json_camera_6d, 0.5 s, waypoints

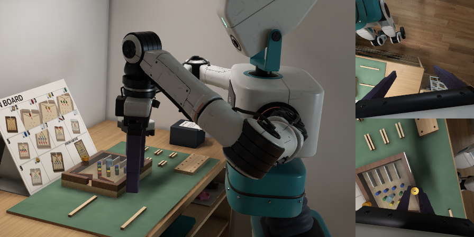R -139 153 1867, -7 96 27, 66 25 -71, 25. L -86 112 1211, -7 96 27, -2 27 -96, 128. Base. Camera 733, 7 -96 -27
{"right": {"position": [-0.139, 0.153, 1.867], "rotation": [0.745, -0.134, 0.654, 0.664, 0.248, -0.705], "gripper": 0.025}, "left": {"position": [-0.086, 0.112, 1.211], "rotation": [0.998, 0.068, 0.001, -0.018, 0.273, -0.962], "gripper": 0.128}, "base": [0.000, 0.000, 0.000]}

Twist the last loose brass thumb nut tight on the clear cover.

{"right": {"position": [-0.139, 0.153, 1.866], "rotation": [0.993, 0.088, -0.074, -0.095, 0.268, -0.959], "gripper": 0.000}, "left": {"position": [-0.086, 0.112, 1.211], "rotation": [0.998, 0.068, 0.001, -0.017, 0.273, -0.962], "gripper": 0.128}, "base": [0.000, 0.000, 0.000]}
